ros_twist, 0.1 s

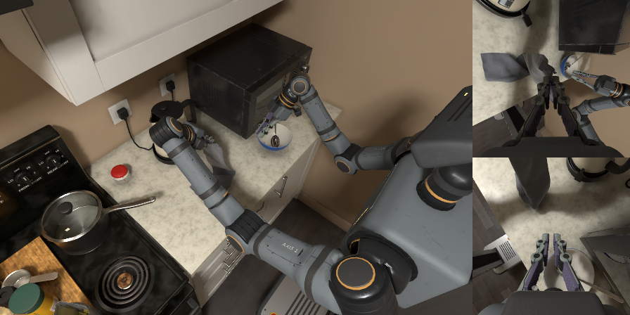R 561 -178 1072, 27 44 -86, 84 -54 -1, 8. L 625 42 1150, 6 -68 -73, 0 -73 68, 3. Camera 181 463 1816, 38 -50 -78, -76 -65 4

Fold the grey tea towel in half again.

right_twist: {linear: {x: 0.009, y: -0.087, z: 0.022}, angular: {x: -0.12, y: 0.05, z: -0.51}}
right_gripper: {position: 0.009}
left_twist: {linear: {x: -0.016, y: 0.042, z: 0.106}, angular: {x: -0.18, y: -0.15, z: 0.08}}
left_gripper: {position: 0.006}
